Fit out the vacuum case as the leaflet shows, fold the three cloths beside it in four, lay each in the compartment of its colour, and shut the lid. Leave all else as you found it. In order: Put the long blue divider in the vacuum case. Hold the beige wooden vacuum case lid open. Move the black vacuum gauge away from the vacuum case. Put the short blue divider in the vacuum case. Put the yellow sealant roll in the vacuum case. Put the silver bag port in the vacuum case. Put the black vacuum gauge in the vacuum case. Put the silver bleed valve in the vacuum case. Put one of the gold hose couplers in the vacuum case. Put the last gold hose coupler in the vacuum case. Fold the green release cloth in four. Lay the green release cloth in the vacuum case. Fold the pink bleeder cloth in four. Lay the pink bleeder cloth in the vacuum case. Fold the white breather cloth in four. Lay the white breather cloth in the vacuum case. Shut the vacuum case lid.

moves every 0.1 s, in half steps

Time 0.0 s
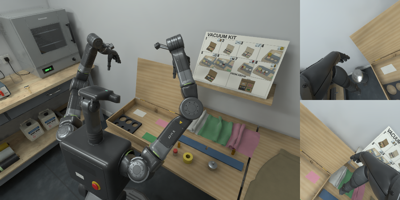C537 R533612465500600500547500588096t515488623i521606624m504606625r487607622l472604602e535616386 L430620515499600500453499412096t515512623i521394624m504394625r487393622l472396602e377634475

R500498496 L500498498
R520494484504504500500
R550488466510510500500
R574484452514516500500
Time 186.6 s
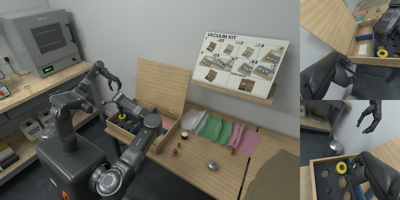C537 R437696480501600501487500599013t515527624i515567625m506543574r490541565l479539560e494653398 L417681532499599483400499502032t515477624i521430625m504430625r488430621l473428609e368653474

R564478470500504500500t500485500i500514500
R564480466500504500500t500483500i499517500
R572486456500506500500e556490454
R582492442500508500500i500507500
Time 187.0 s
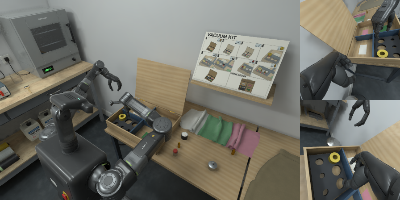C537 R452693472501600501491499600039t515510625i515584625m506543574r490541565l479539560e505651390 L417681532499599483400499502032t515477624i521430625m504430625r488430621l473428609e368653474

R590496434500508500500
R588500432498508500500
R588498434498508500500
R586498436500508500500e554502422
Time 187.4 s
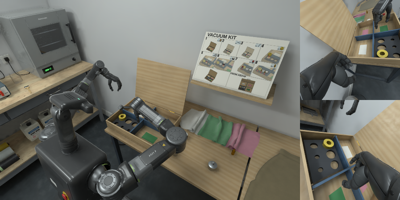C537 R470693459501600501496499600041t515509625i515585626m506543574r490541565l479539560e520652374 L417681532498599483400499502032t515477624i521430625m504430625r488430621l473428609e368653474

R588498436500508500500e550502418
R588496436498508500500e544504416
R590496434498510500500e538506414
R588496436500508500500e532510414
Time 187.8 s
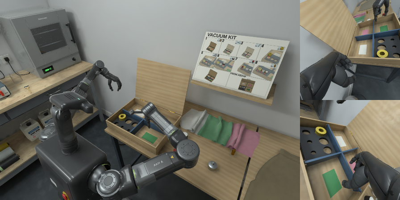C537 R489693445501600501503499600041t515509625i515585626m506543574r490541565l479539560e529653356 L417681532499599483400499502032t515477624i521430625m504430625r488430621l473428609e368653474

R588498434500508500500e528510410
R590498434500508500500e522508408
R588498434498508500500
R588498434498508500500
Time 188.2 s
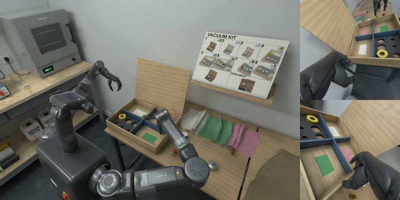C537 R507693431501600501509499600041t515509625i515585626m506543574r490541565l479539560e534655336 L417681531498599483400499502032t515477624i521430625m504430625r488430621l473428609e368653474

R588498434500508500500
R588500434500510500500
R588498434500510500500
R588498436500508500500e492504428
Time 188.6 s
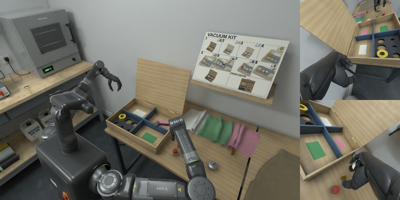C537 R526693418500600501515499599041t515509625i515585626m506543574r490541565l479539560e534658318 L418681531498599483400499502032t515477624i521430625m504430625r488430621l473428609e368653474

R590498434500508500500e488498432
R588498434498508500500e488502440
R586500434498508500500
R586500436500508498500
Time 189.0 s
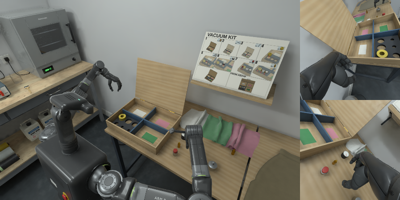C537 R544693404500600500521500598041t515509625i515585626m506543574r490541565l479539560e531658305 L418681531498599483400499502032t515477624i521430625m504430625r488430621l473428609e368653474

R586496436500510498500
R586496434500510500500
R588498434500508500500
R584500438500508500500
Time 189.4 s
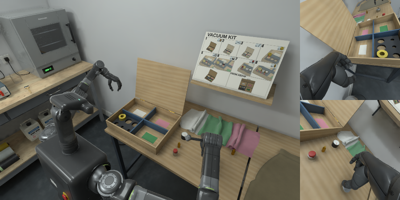C537 R560693392500600501526499596041t515509625i515585626m506543574r490541565l479539560e528660296 L418681531498599483400499502032t515477624i521430625m504430625r488430621l473428609e368653474

R568510450
R550520464
R538526472
R532524474
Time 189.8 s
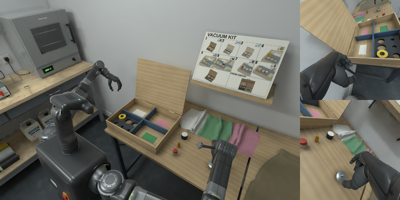C537 R573698383500600501528499596041t515509625i515585626m506543574r490541565l479539560e527661294 L418681531498599483400499502032t515477624i521430625m504430625r488430621l473428609e368653474

R520514484
R506504494
R498498500500500498500
hold
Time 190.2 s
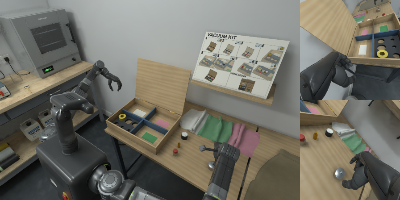C537 R575699381501600501529499596041t515509625i515585626m506543574r490541565l479539560e527661293 L418681531498599483400499502032t515477624i521430625m504430625r488430621l473428609e368653474

hold
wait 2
R494496502
hold
hold
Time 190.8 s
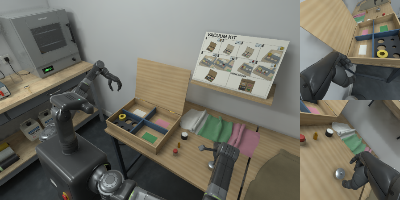C537 R575699382501600501529499596041t515509625i515585626m506543574r490541565l479539560e527661293 L418681531498599483400499502032t515477624i521430625m504430625r488430621l473428609e368653474

hold
Rt500499500i500501500m500500501
Rt500495501i502506501m499501512
Rt500488501i505512501m498514535
Rt500483499i506517499m499537547
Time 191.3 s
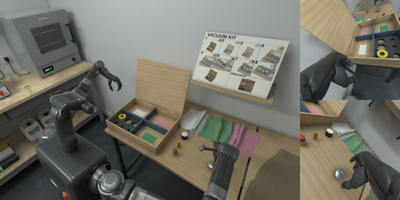C537 R575699382501600501529499596056t515500626i518595627m505548598r490541565l479539560e527661293 L418681531498599483400499502032t515477624i521430625m504430625r488430621l473428609e368653474

Rt500485497i506513498m501558538
Ri504508498m502545518
Rm501528502
Rm500512499
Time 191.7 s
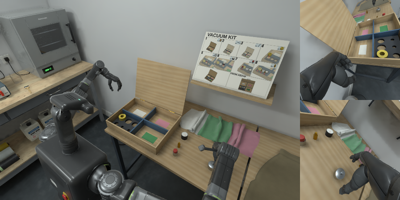C537 R575699382501600501529499596096t515488623i523605624m506601625r490541565l479539560e527661293 L418681531498599483400499502032t515477624i521430625m504430625r488430621l473428609e368653474

Rt500499500
hold
hold
hold
R498516500t500509502i500496501m500496500
